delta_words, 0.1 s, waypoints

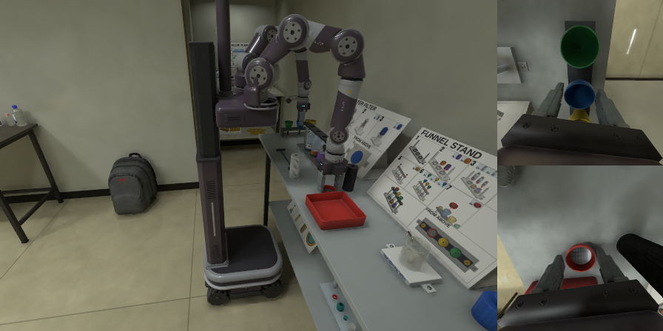R 315 508 795, 0 100 0, 97 0 24, 61. L 321 442 1440, 1 100 0, 2 0 100, 60. Base. Camera 533, 0 46 89, 100 0 0

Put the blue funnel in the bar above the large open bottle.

R right 1 down 1 cw 1 L down 1 tipaway 0 B499499500
